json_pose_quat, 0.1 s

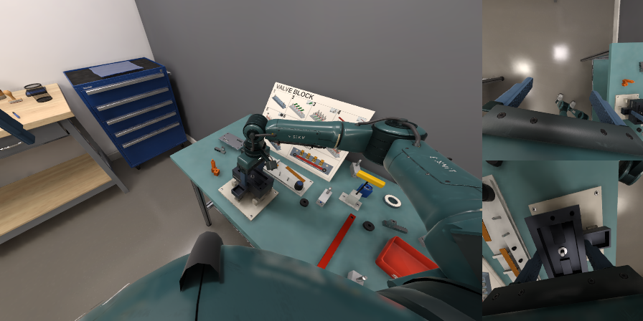R 477 -122 933, 0 0 -100, -57 82 0, 76. L 404 400 1209, 24 8 -97, 34 -94 0, 110. Base. Head -10 45. Camera 110 -14 1393, 70 -12 -71, -17 -98 0
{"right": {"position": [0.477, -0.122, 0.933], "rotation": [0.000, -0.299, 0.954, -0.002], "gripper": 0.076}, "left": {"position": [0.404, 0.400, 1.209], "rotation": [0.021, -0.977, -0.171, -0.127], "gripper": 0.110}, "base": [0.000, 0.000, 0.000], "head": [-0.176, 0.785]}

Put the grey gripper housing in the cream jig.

{"right": {"position": [0.476, -0.122, 0.935], "rotation": [0.001, -0.299, 0.954, -0.002], "gripper": 0.066}, "left": {"position": [0.403, 0.400, 1.210]}}
